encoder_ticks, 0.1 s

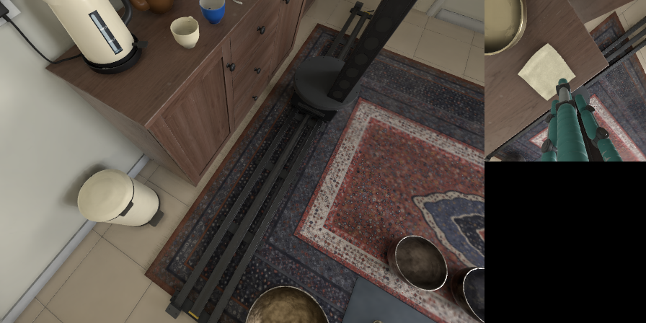R joints 25 11 18 122 -12 47 -52, 443 -244 946, 0 0 -100, 6 -100 0, 35. Torso joints 755. Base. Camera -26 1148 1297, 19 -32 -93, -86 -52 0
2332,2178,2250,3433,1907,2586,1457,35,755,0,0,2048

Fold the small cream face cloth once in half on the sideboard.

2332,2179,2261,3432,1911,2573,1459,35,755,0,0,2048
